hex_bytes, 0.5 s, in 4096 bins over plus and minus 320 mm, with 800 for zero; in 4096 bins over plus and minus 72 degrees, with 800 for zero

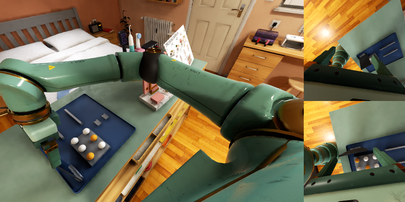R -303 353 139, -20 94 -28, -81 0 59, 110. L -486 184 -38, -1 100 0, -11 0 99, 110. Base. Head -36 47. Camera 578, 0 73 68, 100 0 0

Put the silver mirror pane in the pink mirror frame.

7EB7E388780C8257FC000800800800800800800000800800800800800
